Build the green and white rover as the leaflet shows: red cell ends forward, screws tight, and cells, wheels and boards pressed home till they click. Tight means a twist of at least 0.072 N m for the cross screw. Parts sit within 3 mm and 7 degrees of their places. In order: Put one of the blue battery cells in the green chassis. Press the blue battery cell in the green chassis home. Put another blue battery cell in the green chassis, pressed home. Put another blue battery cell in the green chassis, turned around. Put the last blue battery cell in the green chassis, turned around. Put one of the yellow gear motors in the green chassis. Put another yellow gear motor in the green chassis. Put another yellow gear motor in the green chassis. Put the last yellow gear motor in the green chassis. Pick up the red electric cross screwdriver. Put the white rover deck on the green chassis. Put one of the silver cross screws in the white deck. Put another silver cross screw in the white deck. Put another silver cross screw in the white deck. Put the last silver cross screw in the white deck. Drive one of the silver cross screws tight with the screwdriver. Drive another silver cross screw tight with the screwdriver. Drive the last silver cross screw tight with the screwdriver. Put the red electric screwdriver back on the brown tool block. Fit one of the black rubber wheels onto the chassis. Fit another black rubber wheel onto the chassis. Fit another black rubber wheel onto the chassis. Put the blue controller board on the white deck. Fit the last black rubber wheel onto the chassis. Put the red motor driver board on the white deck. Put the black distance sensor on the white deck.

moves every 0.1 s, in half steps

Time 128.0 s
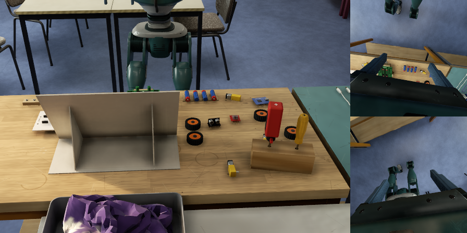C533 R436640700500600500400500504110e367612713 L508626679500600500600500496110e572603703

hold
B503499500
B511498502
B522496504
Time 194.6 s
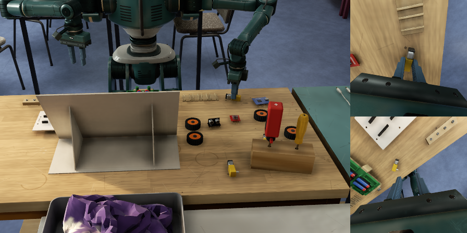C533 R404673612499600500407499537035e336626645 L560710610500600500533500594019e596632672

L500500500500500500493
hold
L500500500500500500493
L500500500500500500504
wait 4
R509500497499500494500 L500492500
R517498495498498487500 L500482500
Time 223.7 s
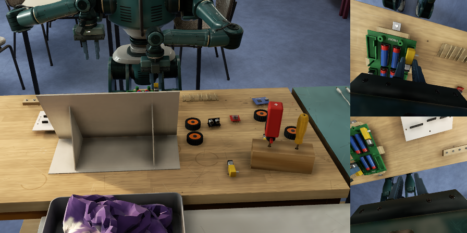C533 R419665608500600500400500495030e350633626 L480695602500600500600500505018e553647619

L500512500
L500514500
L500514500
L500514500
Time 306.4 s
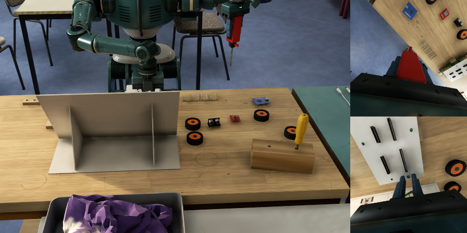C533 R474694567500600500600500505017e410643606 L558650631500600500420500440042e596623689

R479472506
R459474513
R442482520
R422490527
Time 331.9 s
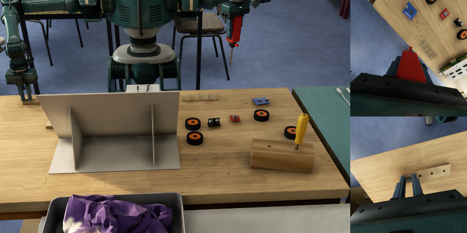C533 R348710604500600500600500505017e327633673 L557650631500600500420500440042e596623689

R500502500
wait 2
R500500500500500500497
hold
R500500500500500500497
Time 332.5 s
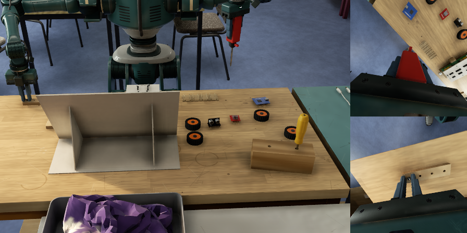C533 R348710604500600500600500505014e327633673 L557650631500600500420500440042e596623689

hold
R500500500500500500497
hold
hold
hold
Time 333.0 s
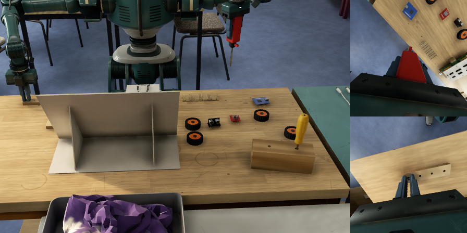C533 R348710604500600500600500505008e327633673 L557650631500600500420500440042e596623689

R500500500500500500497
hold
hold
R500494500
R502486500
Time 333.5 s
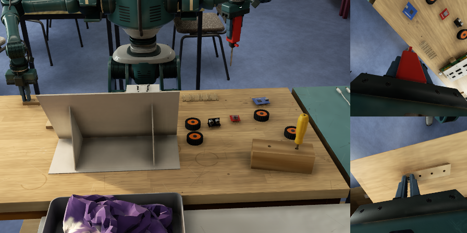C533 R348709604500600500600500505008e327633673 L557650631500600500420500440042e596623689

R502476498
R506470499
R516462501
R530456503
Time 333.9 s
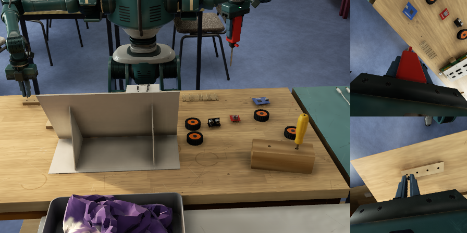C533 R350703604500600500600500505008e327632674 L557650631500600500420500440042e596623689

R548448504
R562444505
R576450505
R590460506
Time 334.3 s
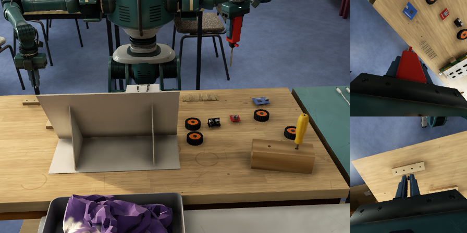C533 R362692605500600500600500505008e327632672 L557650631500600500420500440042e596623689

R598478507e509508449
R604490506e515510438 Le500496502
R604496506
R604500506
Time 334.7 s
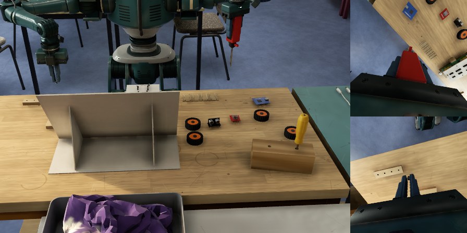C533 R383689606500600500600500505008e330635659 L557650631500600500420500440042e596622689

R603502506
R604502506
R603500506e548516415
R601498506
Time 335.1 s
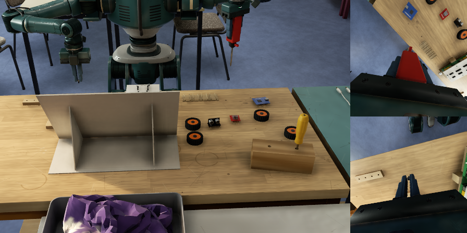C533 R405689608500600500600500505008e339640642 L557650631500600500420500440042e596622689

R603496506
R604496506
R606496507
R608496509
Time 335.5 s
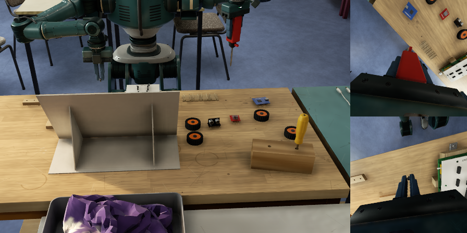C533 R427688609500600500600500505008e355643624 L557650631500600500420500440042e596622689

R606496509
R603496506e595500444
R597496505
R588498505
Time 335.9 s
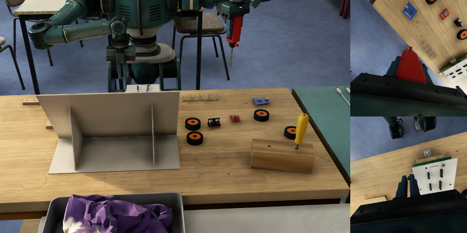C533 R449687610499600500600501505008e375644612 L558650631500600500420500440042e596622689

R572508507
R550518503
R526528501
R509530497
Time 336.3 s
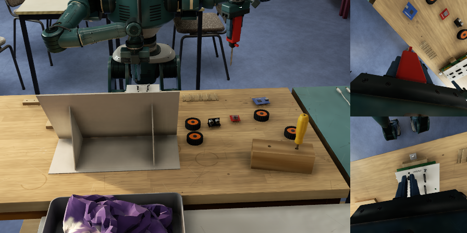C533 R460691611500600500600500505008e386646608 L558650631500600500420500440042e596622689

R500526498
R498516498
R500508500
hold
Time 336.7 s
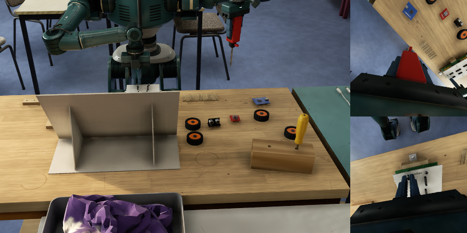C533 R460694611500600500600500505008e386648609 L557650631500600500420500440042e596622689

hold
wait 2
R498500502
R497500504
R499500504
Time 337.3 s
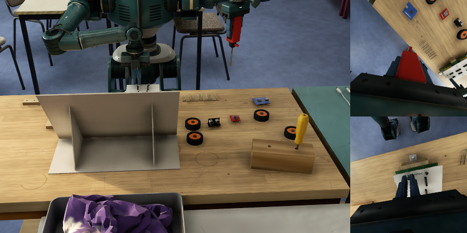C533 R460694611500600500600500505008e386648609 L557650631500600500420500440042e596622689

R499500504
hold
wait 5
R502502500
hold
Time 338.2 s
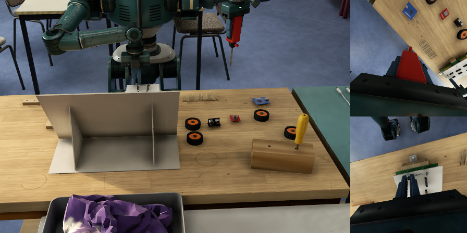C533 R460695611500600500600500505008e386648609 L557650631500600500420500440042e596622689

hold
R500504500
R500506500
R500506502
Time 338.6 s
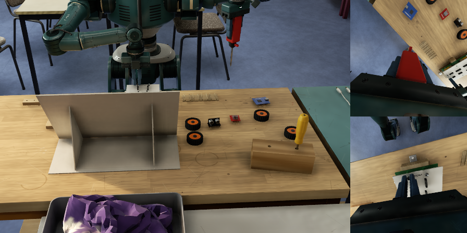C533 R460695611500600500600500505008e386648609 L557650631500600500420500440042e596622689

R500506502
hold
hold
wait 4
R500500502500500500509
